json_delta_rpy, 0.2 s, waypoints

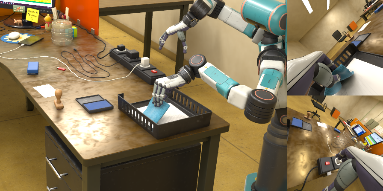R 546 80 172, 0 0 -100, 100 0 0, 93, tips 15 -10 122, 21 103 119, 4 105 123, -13 105 119, -28 101 98. L 525 448 69, 26 28 -92, -76 -52 -38, 0, tips 15 -38 123, 21 -54 121, 5 -51 125, -13 -48 120, -27 -50 106. Camera 171 2119 858, 22 -89 -41, -96 -26 5

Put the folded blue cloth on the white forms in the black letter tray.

{"right": {"position": {"x": 0.4, "y": -1.0, "z": -1.4}, "rotation": {"roll": 0.0, "pitch": 0.0, "yaw": -0.1}}, "left": {"position": {"x": -9.8, "y": -12.3, "z": -11.6}, "rotation": {"roll": -0.2, "pitch": 0.3, "yaw": -0.1}, "thumb": {"thumb_x": 1.8, "thumb_y": -21.0, "thumb_z": -9.0}, "index": {"index_x": -1.0, "index_y": 10.9, "index_z": -3.8}, "middle": {"middle_x": -0.1, "middle_y": 8.3, "middle_z": -3.9}, "ring": {"ring_x": 0.0, "ring_y": -0.3, "ring_z": -0.5}}}
